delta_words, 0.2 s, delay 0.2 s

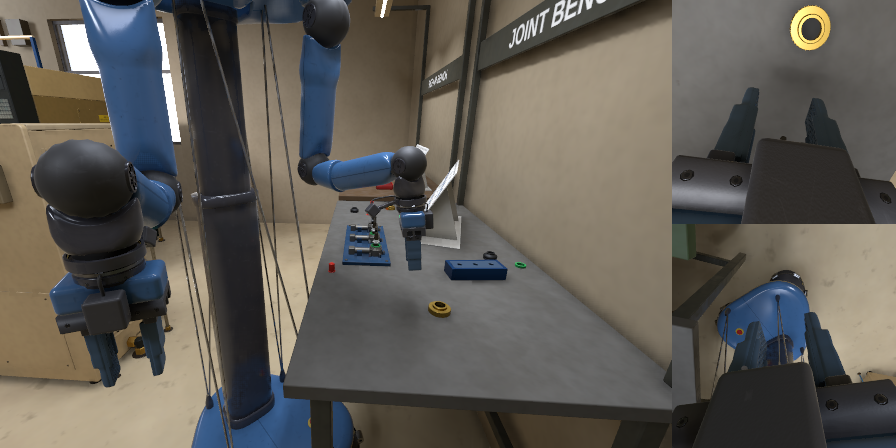R -240 276 298, 0 100 0, -93 0 -35, 38. L 181 307 661, 11 99 -5, -13 -4 -99, 46. Base. Camera 424, 0 31 95, 100 0 0

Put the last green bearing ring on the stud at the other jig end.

R away 1 tipaway 0 L right 93 down 14 away 47 ccw 10 tipright 4 B500500500
